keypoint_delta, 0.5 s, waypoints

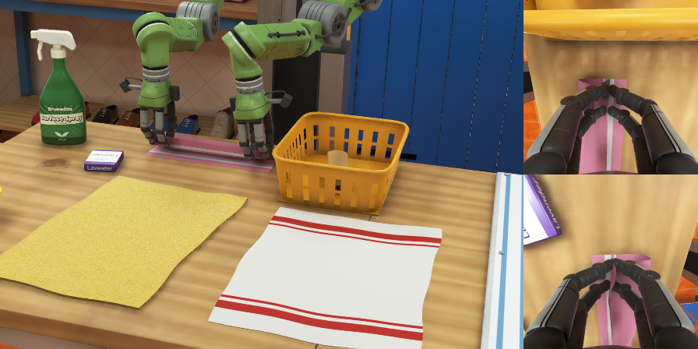R -220 654 1800, 2 100 7, 30 -7 95, 0, tips 18 -2 146, 18 8 149, -18 4 147, -18 -7 148. L 11 653 1723, 15 99 2, -29 7 -95, 0, tips 18 2 147, 18 -8 148, -18 -13 147, -18 3 147. Camera 685, 1 38 93, 100 -3 0

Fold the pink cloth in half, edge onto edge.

R499505498500500499500500499t501521487i500464476m500467478r500535476 L499506498501499500501499500t500476485i500535477m500536479r500467477
